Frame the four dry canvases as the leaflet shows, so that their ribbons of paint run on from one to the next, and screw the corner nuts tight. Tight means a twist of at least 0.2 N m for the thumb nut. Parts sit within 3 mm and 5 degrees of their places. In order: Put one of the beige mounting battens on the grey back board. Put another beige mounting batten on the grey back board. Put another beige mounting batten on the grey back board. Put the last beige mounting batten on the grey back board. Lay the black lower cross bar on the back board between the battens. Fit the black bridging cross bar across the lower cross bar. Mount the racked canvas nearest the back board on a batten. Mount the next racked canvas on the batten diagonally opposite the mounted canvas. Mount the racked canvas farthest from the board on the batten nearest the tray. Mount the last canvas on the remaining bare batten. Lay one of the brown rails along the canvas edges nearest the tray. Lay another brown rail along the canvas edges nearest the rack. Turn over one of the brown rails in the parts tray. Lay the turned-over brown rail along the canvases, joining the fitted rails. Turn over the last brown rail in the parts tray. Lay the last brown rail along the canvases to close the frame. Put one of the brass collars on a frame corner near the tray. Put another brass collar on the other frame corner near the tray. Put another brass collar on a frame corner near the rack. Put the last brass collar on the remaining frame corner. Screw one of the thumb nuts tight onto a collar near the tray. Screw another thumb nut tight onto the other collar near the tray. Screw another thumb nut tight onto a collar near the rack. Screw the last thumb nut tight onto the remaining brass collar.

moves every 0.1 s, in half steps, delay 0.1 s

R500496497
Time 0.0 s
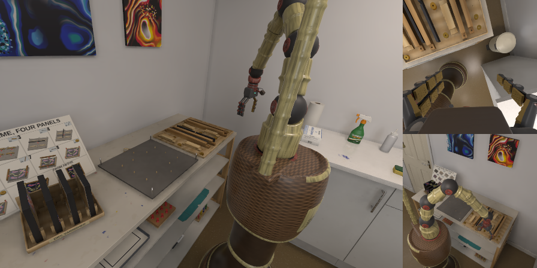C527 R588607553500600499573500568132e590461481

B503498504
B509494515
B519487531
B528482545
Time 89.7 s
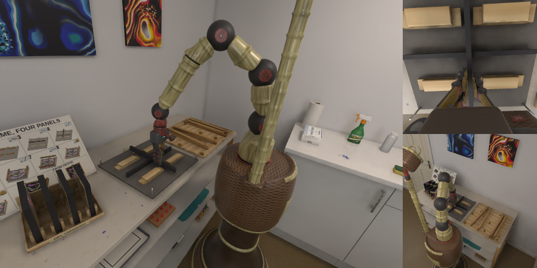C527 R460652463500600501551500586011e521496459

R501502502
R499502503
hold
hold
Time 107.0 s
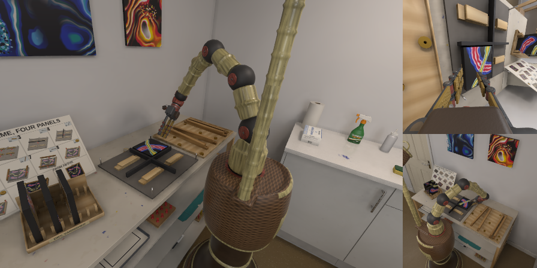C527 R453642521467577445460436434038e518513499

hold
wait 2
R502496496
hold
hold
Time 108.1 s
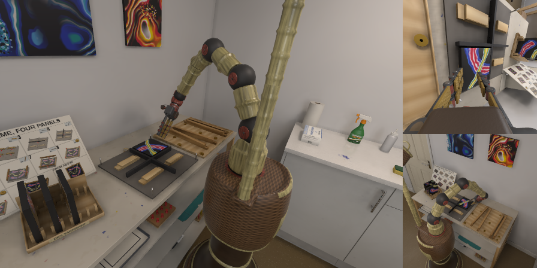C527 R451641517468578446467437430038e517512496

R464478416525462520500
R459476405528454520500
R456474400529450522500
R455472398529450522500
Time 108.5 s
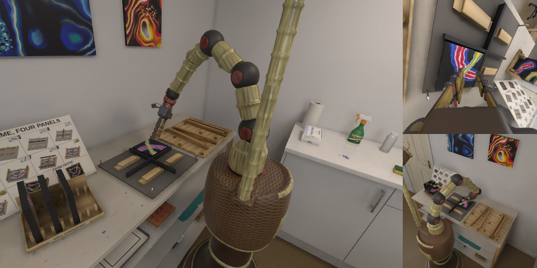C527 R444637501472583452496449414032e515504484

R458474396528450520500
R456472397526448519500
R457472399526446519500
R456474400525446517500
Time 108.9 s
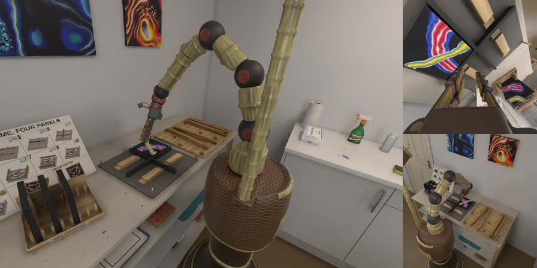C527 R435633480476588459534468411032e512497468

R457474399524446515500
R457474399523446513500
R459474400523444513500
R457472401523444513500
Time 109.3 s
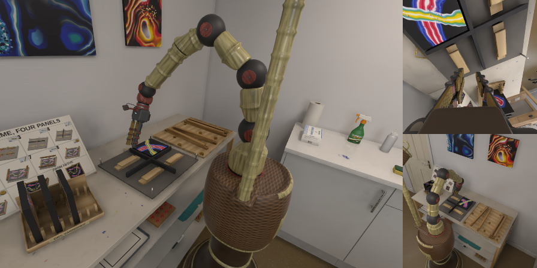C527 R424628458482593468571490430032e510493451

R457472399522444512500
R457472399520444508500
R459472400519442507500
R459474400519442507500
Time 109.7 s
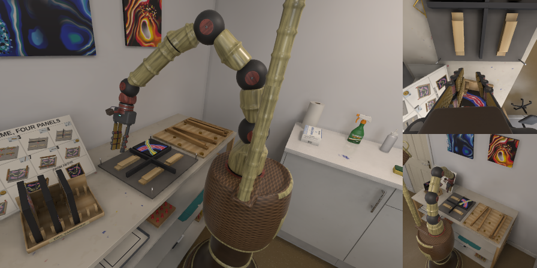C527 R416623440486596476591502458032e508492442

R459472400517442508500
R459474398518442505500
R459472400517440503500
R457474399516440502500
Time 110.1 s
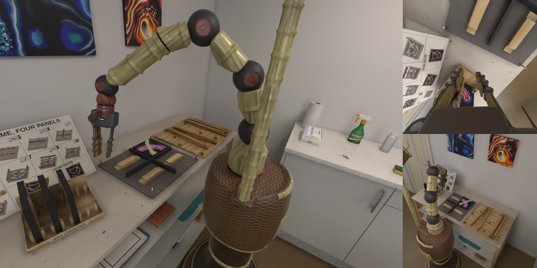C527 R406618417492599485600509504032e501494429

R459474400514440500500
R459474400514442500500
R461474404513442498500
R463474407511444498500
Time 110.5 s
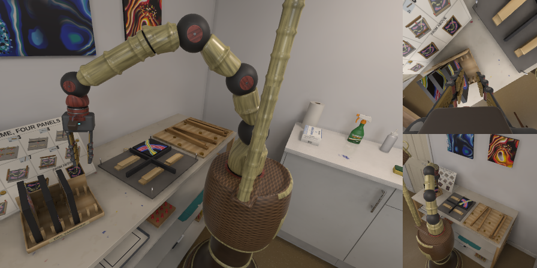C527 R398614400497600493591506540032e496498420

R467478421511452498500
R474484435508460497500
R484498458504474499500
R492510477502486499500
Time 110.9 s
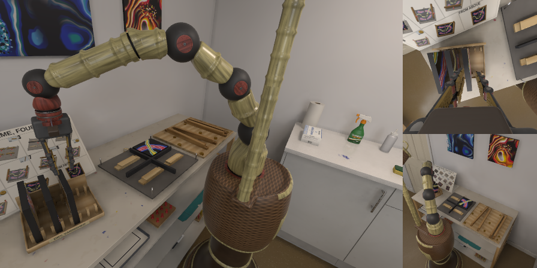C527 R391611384501600499574500567032e488505411

R500510493500494500500
hold
hold
hold
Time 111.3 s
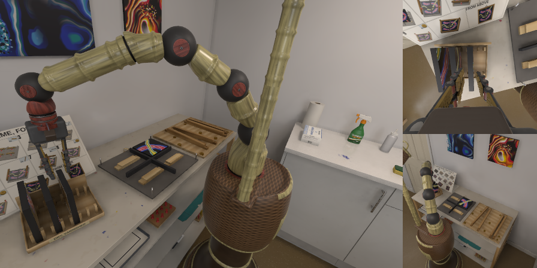C527 R390613382501600500571499570032e486508408

R503498501
hold
R504498502
R503496505
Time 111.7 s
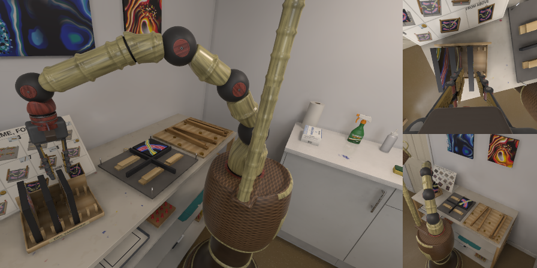C527 R390613382501600500571500570032e486508408

R504496507
hold
hold
hold
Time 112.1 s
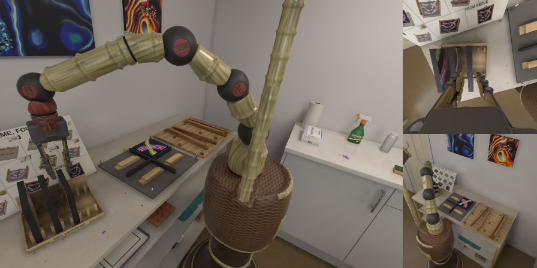C527 R390613383501600500571500570032e486507409

R506518501501502502500
R506540501
R507560500
R503560501
R503554501
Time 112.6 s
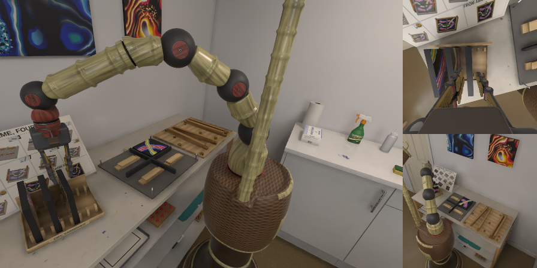C527 R391620383501600500572499570032e485510408

R503536501
R503514501
R506502501
hold
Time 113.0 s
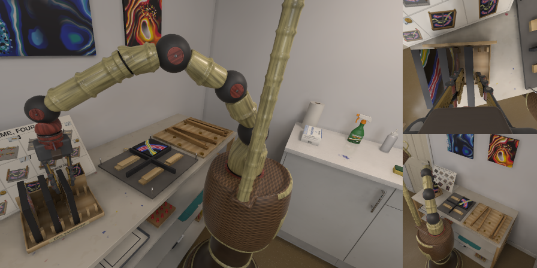C527 R391629383501600500572499570032e483513408

R503496501498500501478
hold
hold
hold
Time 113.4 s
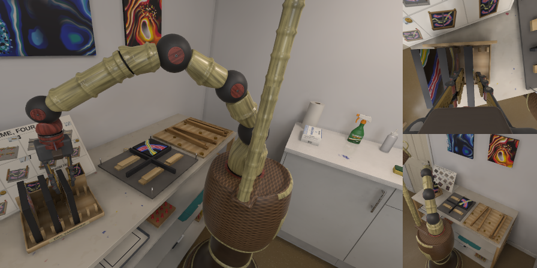C527 R391629383500600499572500570030e483513408

hold
hold
hold
hold
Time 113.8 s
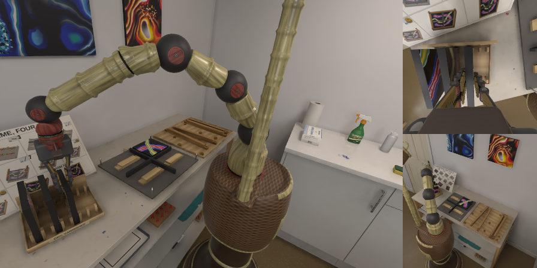C527 R391629383500600499572500570018e483513408

hold
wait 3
R504494499
hold
hold
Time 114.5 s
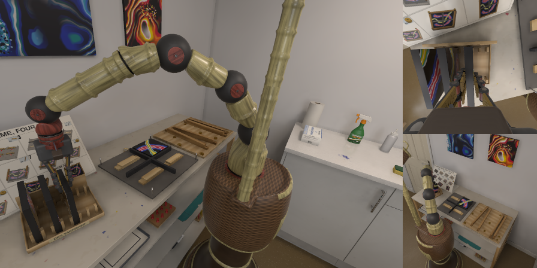C527 R391629383500600500572500570017e483513408

hold
R503468501
R504438502
R503402501
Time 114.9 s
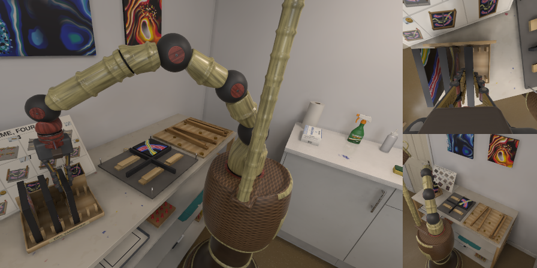C527 R391627383501600500572500570017e483512408

R506386501
R510380508500504500500
R521388517499508496500
R545412535494522487500
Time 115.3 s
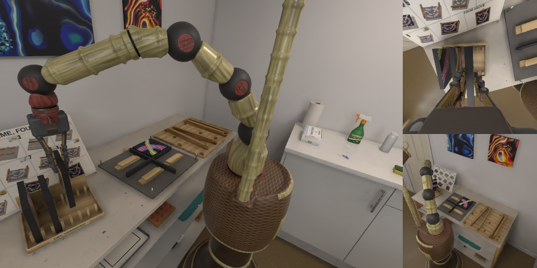C527 R393603384501600499573500568017e491502410

R567434554491538479500
R584452569491546475500
R590458575492548474500
R594470577495550470500
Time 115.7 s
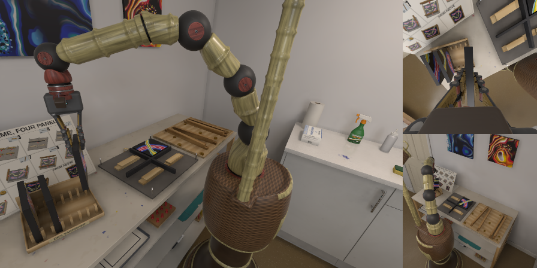C527 R407592396513599491589492545017e498494419

R597484578496550469500
R595502576500550467500
R593516576501548466500
R590532575501546466500
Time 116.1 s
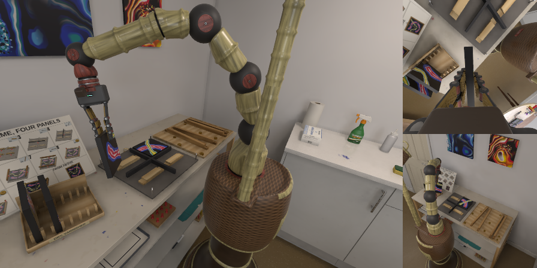C527 R423591409527595483596476517017e504490425

R588546572502544467500
R584556569505542468500
R581562564508538468500
R576570560508534468500
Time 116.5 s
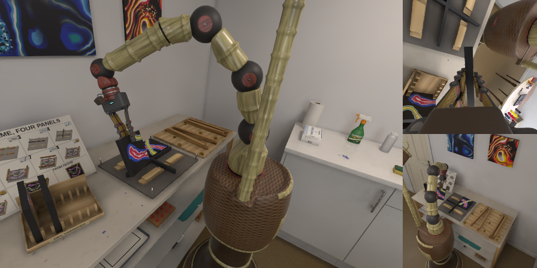C527 R441603425542587474587453485017e504491435

R573574557508532468500
R571574557509530470500
R563570552510528475500
R546560537507518481500
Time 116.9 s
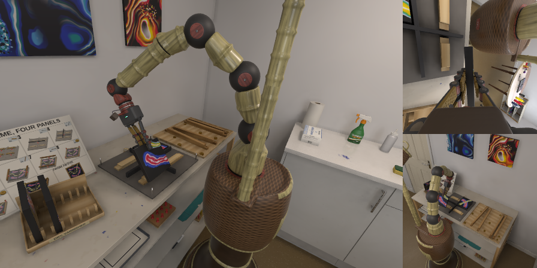C527 R455618436553579468570438465017e499497442

R528546520503510491500
R512524507
R506508501
R503496501
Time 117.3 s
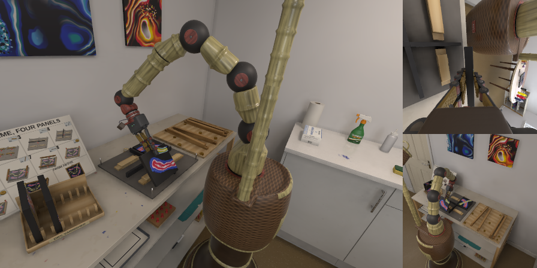C527 R458625438555577467566436461017e496500445

R504496502500500500500
hold
R502508503
R502528503
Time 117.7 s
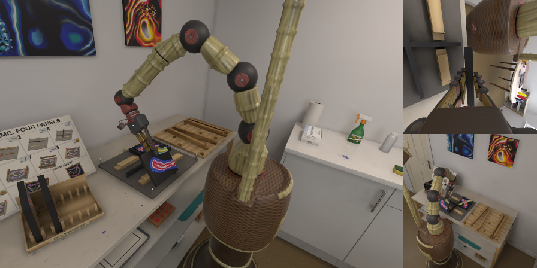C527 R458625438555577467566436461017e496500445

R503544505499500498500
R502544503
R496536505500500500515
R488526510501500502506
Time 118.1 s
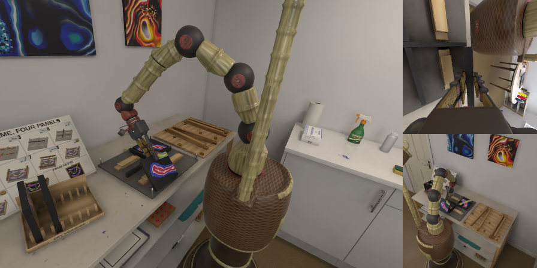C527 R457634439556576466565435461017e491506446

R481524515501500502508
R474530519
R475532516502500503509
R477530515
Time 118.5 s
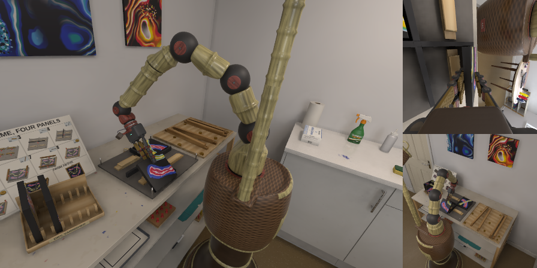C527 R453639442556576466565435461027e487510448

R482530512501500502504
R484534513
R486534512
R486536512
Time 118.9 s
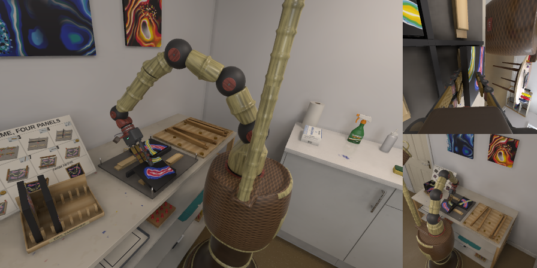C527 R449646444556576467565435461033e482516450

R491530508501500502505
R496520505
R501502502
R499488503
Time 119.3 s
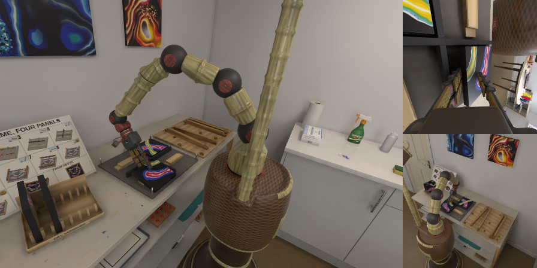C527 R447652446556576466565435461039e478522451

R494482506
R488478508
R488470508
R489458509
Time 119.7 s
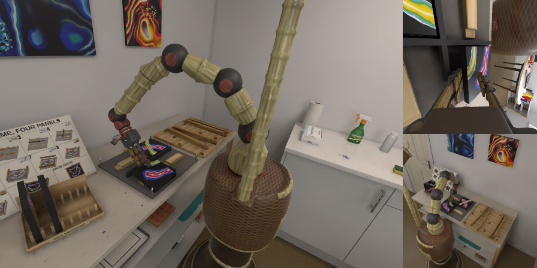C527 R445649447555576467565435461039e479521451

R489450509
R491448508
R494462506
R499478503
